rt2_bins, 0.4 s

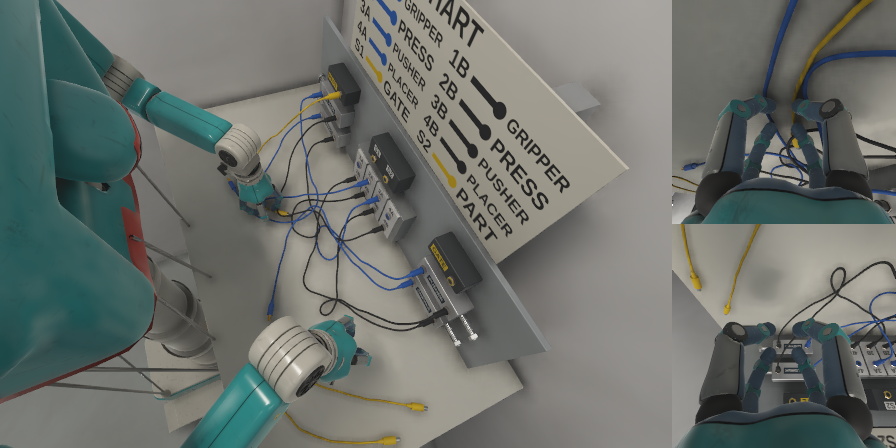R 334 -280 160, 44 1 -90, 63 71 31, 30, tips 0 -22 123, 22 0 123, 0 22 123, -22 0 123. L 306 111 15, 10 -14 -98, 16 98 -12, 28, tips 0 20 123, 21 0 123, 0 -21 123, -21 0 123. Base. Camera 237 -331 764, 26 40 -88, 91 -40 9

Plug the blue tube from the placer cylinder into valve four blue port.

0 128 128 128 128 128 128 194 128 128 128 128 128 128 128 128 128 128 128 128 127 128 130 128 128 128 188 128 130 128 129 128 129 128 128 128 128 128 128 128 128 128
